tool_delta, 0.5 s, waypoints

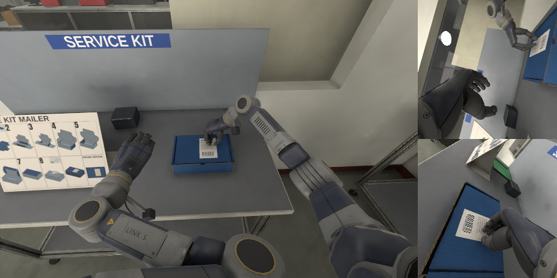R 17 532 507, -3 100 1, -98 -3 22, 8, tips 14 35 124, 21 58 125, 4 58 125, -12 59 121, -28 61 109. L -215 402 350, -33 53 78, -57 55 -61, 50, tips 15 -14 125, 21 -79 125, 4 -79 125, -13 -80 121, -28 -82 109. Base. Camera 1473, 0 71 71, 100 0 0

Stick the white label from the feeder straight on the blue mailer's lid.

R532491505504497500503t501497501i500500500m500500500r500501500l500501500 L500500500500500500501t500500500i500500500m500501500r500500500l500501500
